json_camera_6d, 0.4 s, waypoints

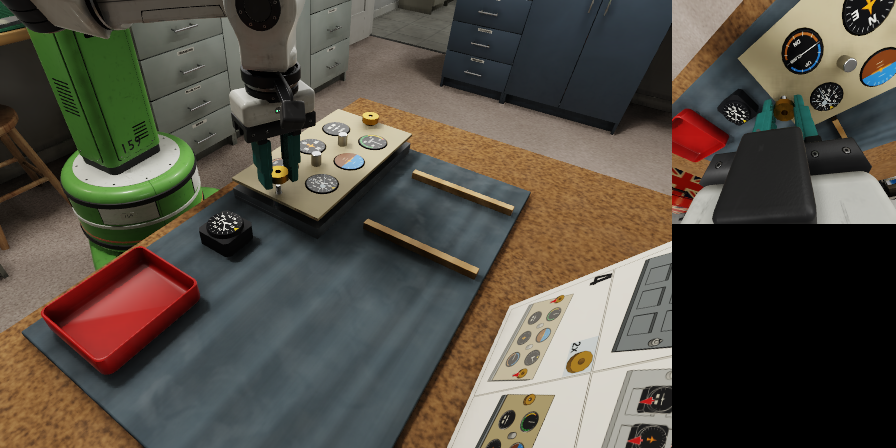R -81 -71 593, -3 75 66, 85 -33 41, 29. Camera 421, 4 -75 -66
{"arm": {"position": [-0.081, -0.071, 0.593], "rotation": [-0.525, -0.574, 0.628, 0.850, -0.325, 0.414], "gripper": 0.029}}

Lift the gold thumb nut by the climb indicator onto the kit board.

{"arm": {"position": [-0.086, -0.048, 0.554], "rotation": [-0.280, -0.641, 0.715, 0.959, -0.161, 0.232], "gripper": 0.000}}
